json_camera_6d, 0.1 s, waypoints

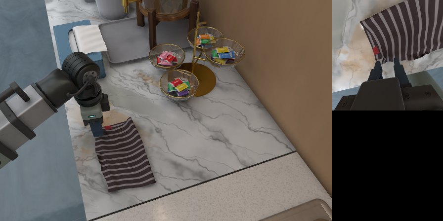R -195 47 857, -1 64 77, 23 75 -62, 30. Camera 737, 0 -64 -77
{"arm": {"position": [-0.195, 0.047, 0.857], "rotation": [0.974, -0.171, 0.150, 0.227, 0.748, -0.624], "gripper": 0.030}}

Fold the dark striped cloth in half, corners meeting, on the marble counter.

{"arm": {"position": [-0.180, 0.030, 0.812], "rotation": [0.970, -0.184, 0.159, 0.243, 0.746, -0.620], "gripper": 0.030}}
